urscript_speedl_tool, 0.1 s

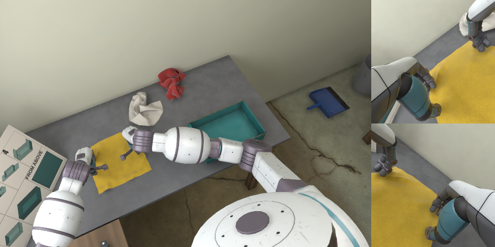R -279 1233 630, -1 100 2, -54 -2 84, 39, tips 21 28 153, 30 88 155, 6 88 154. L -458 1235 536, -1 100 2, 36 3 -93, 41, tips 21 -27 153, 30 -88 154, 6 -88 154. Base. Camera 2007, -3 85 52, 100 4 0

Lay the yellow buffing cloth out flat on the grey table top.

speedl(in_tool([0.001, -0.002, 0.023, 0.00, 0.00, 0.00]), a=5) # right
rq_move(170) # right
set_thumb([0.000, 0.000, 0.000]) # right
set_index([0.000, 0.000, 0.000]) # right
set_middle([0.000, 0.000, 0.000]) # right
speedl(in_tool([0.001, -0.004, 0.019, 0.00, 0.00, 0.00]), a=5) # left
rq_move(168) # left
set_thumb([0.000, 0.000, 0.000]) # left
set_index([0.000, 0.000, 0.000]) # left
set_middle([0.000, 0.000, 0.000]) # left
set_base([0.000, 0.000, 0.00])
